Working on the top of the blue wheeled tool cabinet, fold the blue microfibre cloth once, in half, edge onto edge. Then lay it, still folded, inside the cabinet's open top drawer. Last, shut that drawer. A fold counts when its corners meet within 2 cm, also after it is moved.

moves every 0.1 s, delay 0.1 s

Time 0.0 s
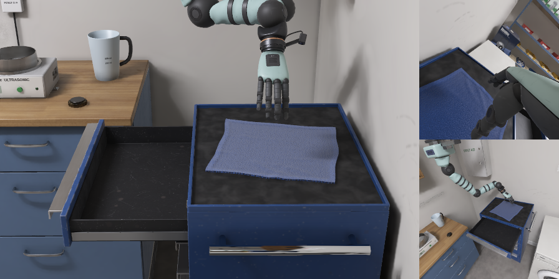C526 R541651606500600500499500400096t515488623i526605624m505606625r484606622l460602603e494609684

hold
R500497500
R500490500e500491500
R500483500e499482500
R500482500e499480501
R500487500e499485500
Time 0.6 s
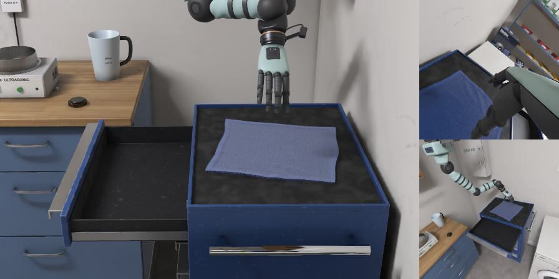C526 R541646606500600500499500400096t515488623i526605624m505606625r484606622l460602603e494605684

R500493500e500492500
hold
hold
hold
hold
B503500500
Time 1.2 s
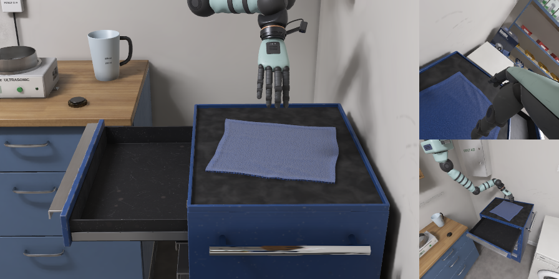C526 R541643606500600500499500400096t515488623i526605624m505606625r484606622l460602603e494601685

B511498500
B524496500
B537494500
B548493501
B556491501
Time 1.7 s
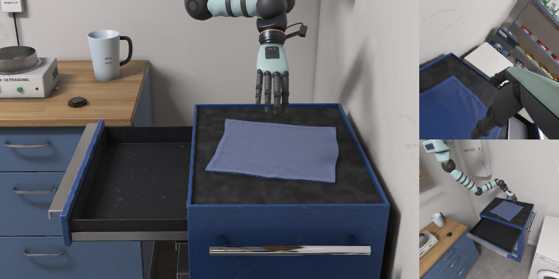C526 R539643594500600500499500400096t515488623i526605624m505606625r484606622l460602603e492601675

B560491501
B560491500
B558491500
B553491500
B544493501
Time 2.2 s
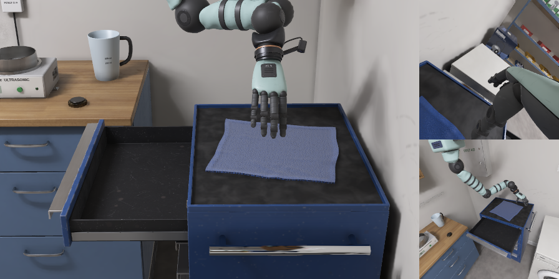C526 R534643561500600500499500400096t515488623i526605624m505606625r484606622l460602603e487601643

B533495501
B520497500
hold
hold
hold
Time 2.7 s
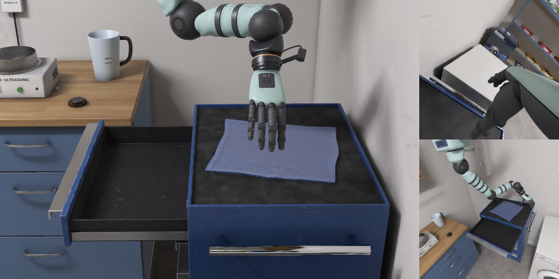C526 R532643549500600500500500400096t515488623i526605624m505606625r484606622l460602603e484601627

hold
hold
hold
R502501501500498500500t500503501i500497501m500496500r500496500l501497501
R504502503500496500500t500507501i499493501m500493500r501493500l501495503
R506505506500492500500t500510501i499490501m500490500r501490500l501493503
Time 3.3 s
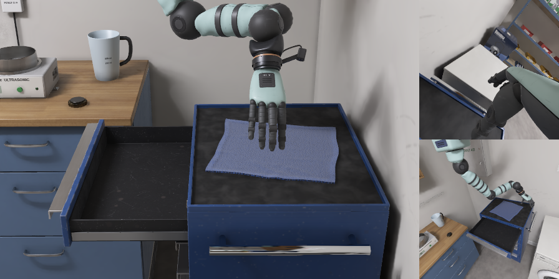C526 R533643549500600500501500400096t515488623i526605625m505605625r484605622l460601604e484601628

R509507508500489500500t500511500i499490500m500490500r501490500l501494503
R512509510500486500500t500510500i499491500m500489500r501490500l501495502
R515510510500483499500t500510500i499490500m500489500r501490500l501494502
R514511511500482499500t500511500i499490500m500489500r501489500l502492502
R514511512500483500500t500511500i499490500m500489500r501489500l502491501
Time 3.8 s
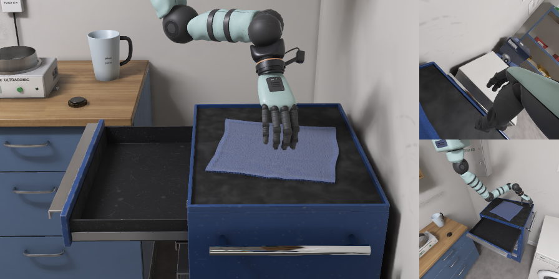C526 R539647554500600500524500403069t515505624i524588626m505589625r485589622l463591608e478605632

R515510512500483500500t500511500i499490500m500489500r501489500l502490501
R515510512500482499500t500505500i500498500m500499500r500495500l502492500
R515511512500482499500t501520497i499490499m500495499r500496500l501493500
R515510512500482499500t500499500i500497500m500498500l500499500
R515510512500482499500t500499500m500497500l500498500
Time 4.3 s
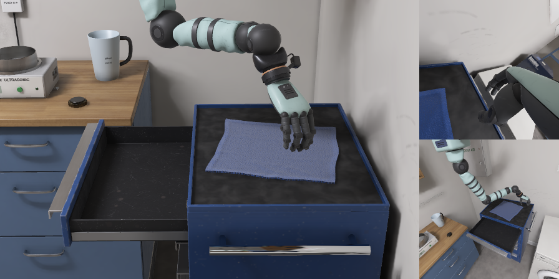C526 R546653560499600500554500416042t515521624i523576626m505578625r487576622l466577609e470609635

R514510512500483499500i500502500
R515511512500483499500
R515511511500482499500
R515510511501482499500
R513509509501483499500
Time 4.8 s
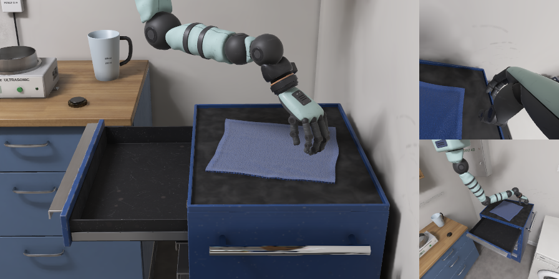C526 R554659566499600499577500436040t515520624i523574625m505575625r487575622l466576609e467609633

R512509508500483499500
R511508506500482500500
R510507505501482500500
R510508504501483499500
R515515507500488499500
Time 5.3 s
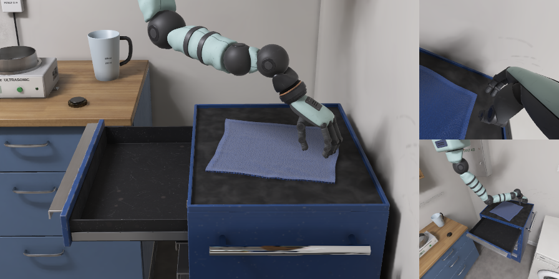C526 R561664571499600500595500468040t515520624i523574625m505575625r487575622l466575609e471606626

R522521508500494500500
R524523507
R519521502
R512516500
R507509499
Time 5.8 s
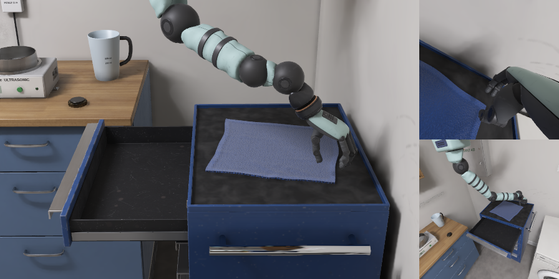C526 R571675574500600500598500480040t515520624i523574625m505575625r487575622l466575609e480601621

R503504499
hold
hold
hold
R500502501
R499503502
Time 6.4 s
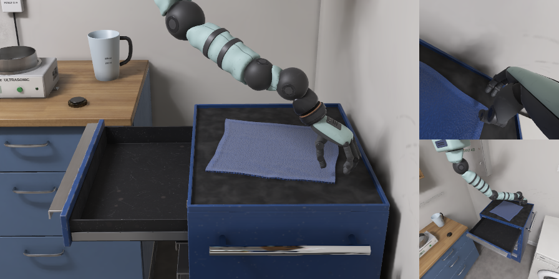C526 R573677574500600500598500479040t515520624i523574625m505575625r487575622l466575609e482599620

R499504503
R499505503
R500505503500501500500
R499505503
R499505503
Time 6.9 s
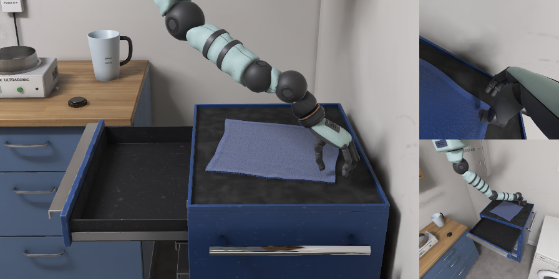C526 R573680575500600500598500479040t515520624i523574625m505575625r487575622l466575609e482600621

R499505502
R500505501
R500505500
R500505500
R500506500
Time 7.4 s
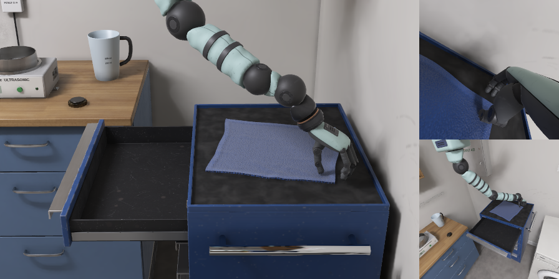C526 R572682576500600500598500479040t515520624i523574625m505575625r487575622l466575609e483599621

R500506500
R500505500
R500500500
R499500501t499501500
hold
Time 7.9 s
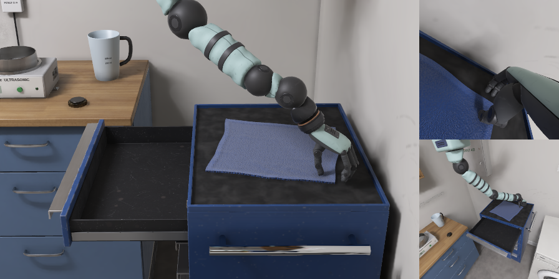C526 R573683576500600500598500478041t516518624i523574625m505575625r487575622l466575609e484598620

Rt499501501
hold
hold
Rt500503500i500499500m500499500r500498500l500498500
R499501500t500506499i500495500m500495500r500495500l501495500
R499501500500500499500t500507499r500495500l501495500
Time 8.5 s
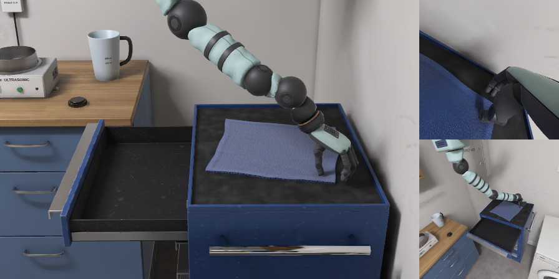C526 R573683576500600500598500478039t515520625i523574625m505574625r487573622l466574609e484599620

Ri500495500m500495500r500495500l501495500
Rt500504500i500495500m500495500r500495500l501495500
Rt500504500i500495500m500495500r500495500l501495500
Rt500504500i500495500m500495500r500495500l501495500
Rt500504500i500495500m500495500r500495500l501495500
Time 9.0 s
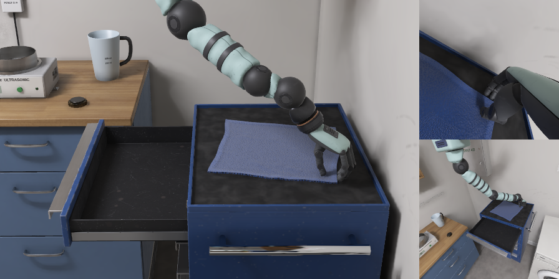C526 R573683576500600500598500478026t515526624i522566625m505566625r488566622l468567609e483599620

Rt500505500i500495500m500495500r500495500l501495500
R500502500t500505500i499495500m500495500r500494500l501495500
Rt500505500i499494500m500495500r500494500l501495500
Rt500506500i499494500m500495500r501494500l501495500
Rt500506500i499494500m500495500r501494500l501495500
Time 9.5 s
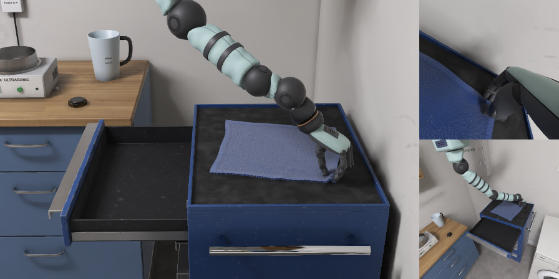C526 R573683576500600500598500478012t515531625i521558626m505558625r488556622l470558609e483599620

Rt501507500i499494500m500495500r501494500l501495500
Rt501503499i499493499m500495500r501494500l501495500
Ri499492498m500494500r500495499l501495500
R499502501m500494500l501496500
Rt501512497i499493497m500498498
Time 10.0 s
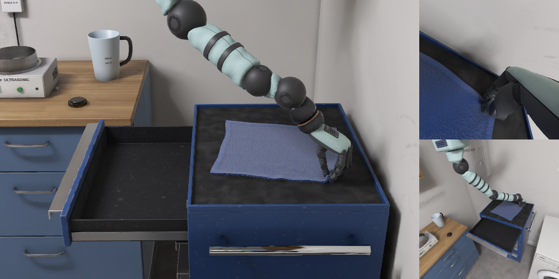C526 R573683576501600500598499478006t514532625i521553626m505552626r489548622l471551610e483599620

Rt504530489i499484493m500495495
Rt507544478i498477488m500491493
R500502500t508547473i498474486m500488493
hold
Ri498472485
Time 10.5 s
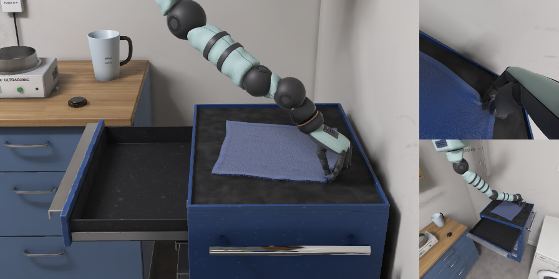C526 R573684576501600500598499478000t513537624i521551626m505551625r489547621l472549610e483599620

Rt509545473m500487493
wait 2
R497498501
R494492501
R489482501500500499500
R484472501500500498500
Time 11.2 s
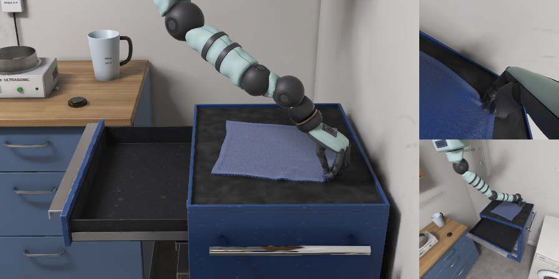C526 R571682576500600500598500478000t513537624i521551626m505551625r489547621l472549610e481600622

R474468503499500496500
R469467503499500494500
R463470504499500494500
R461472504499500493500
R457480506499501493500
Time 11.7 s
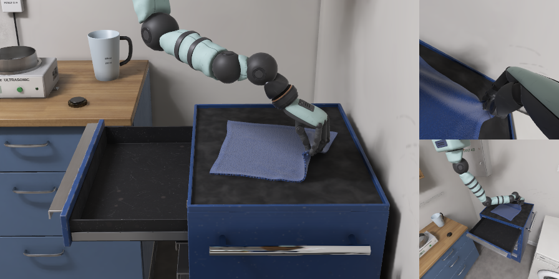C526 R558665578509600498597491478000t513537624i521551626m505551625r489547621l472549610e464610631

R454487505498501493500
R452495505498500492500
R452502505499500492500
R452509506499500492500
R453513506499500492500
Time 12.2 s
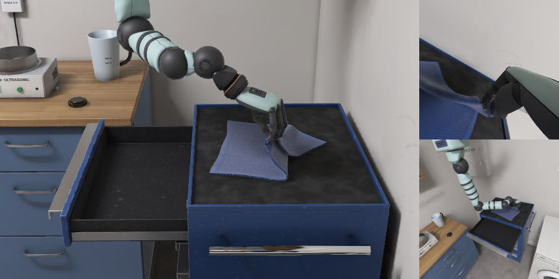C526 R533659580523597494595476478000t513537624i521551626m505551625r489547621l472549610e447615645

R457518505498500492500
R461522504498500493500
R468523503499500495500
R477520502500500497500
R486514501500500498500
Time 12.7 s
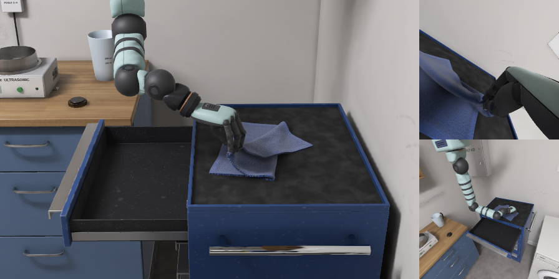C526 R512668583536593491590463478000t513538624i521552626m505551625r489547621l472549609e442615655

R491509501
R496505500
hold
hold
hold
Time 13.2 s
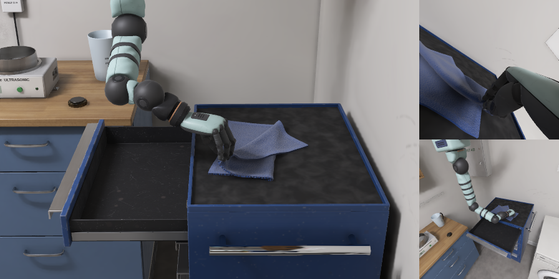C526 R507674583538592491589461478000t513538624i521552626m505551625r489547621l472549610e442615655

hold
R498502502
R496505504499500499500
R495509506
R495512506
R497511503500501499500
